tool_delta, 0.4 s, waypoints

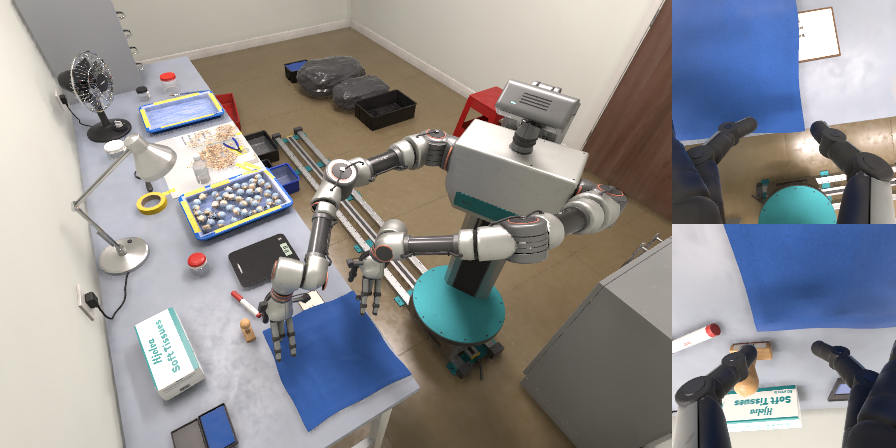R -194 1021 553, -29 94 -17, 49 0 -87, 54, tips 0 -37 145, 23 103 129, 0 35 146, -23 103 129. L 59 1008 689, -42 90 -13, -31 0 95, 53, tips 0 36 145, 23 -102 129, 0 -35 146, -23 -102 129. Base. Camera 1084, 0 72 69, 100 0 0

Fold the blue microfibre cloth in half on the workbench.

R499485499500503500499t500500500i500500500m500500500r500500500 L509518518499503502501t500500500i500500500m500500500r500500500 B500500500
